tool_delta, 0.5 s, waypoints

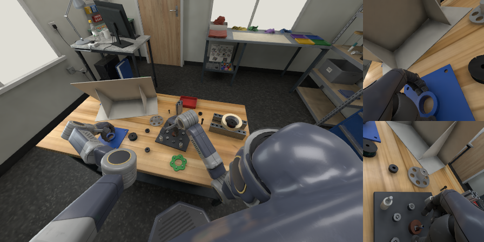R -43 588 419, 0 100 0, -50 0 86, 26, tips 15 18 125, 15 74 126, 7 43 74, -10 40 66, -21 39 60. L -419 615 406, 0 100 0, 3 0 -100, 45, tips 15 -15 124, 24 -74 125, 7 -75 125, -10 -43 56, -22 -42 51. Base. Head -30 50. Camera 1438, 0 76 65, 100 0 0

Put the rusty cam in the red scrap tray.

R500500520500500500474t500509500i500486500m500500500r500500499l500500500 L500500499500500500485t501473494i498514497m499512496r500500500l501501501 B500500500
